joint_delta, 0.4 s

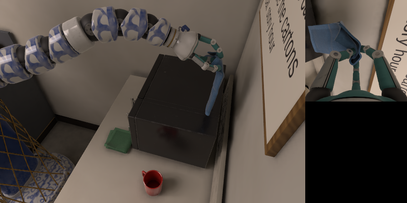R joints -20 31 -5 5 -21 -17 54, 1112 231 530, 88 19 -44, 47 -44 76, 24, tips 0 -8 146, 14 7 149, -32 19 146. Torso joints 742. Camera 1097 -371 946, -22 65 -73, 95 30 -1

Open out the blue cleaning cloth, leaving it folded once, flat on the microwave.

R500499500502499499499485t500502499i492496496m500500500
